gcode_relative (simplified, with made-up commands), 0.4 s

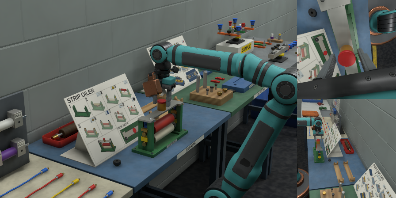R 361 -81 1010, 0 0 -100, -97 26 0, 56. Base. Camera -169 1783 1724, 28 -90 -34, -95 -30 0

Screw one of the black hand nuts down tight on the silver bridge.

G91 G1 X17.5 Y43.6 Z22.6 A-0.1 B-0.1 C3.9 S45.7
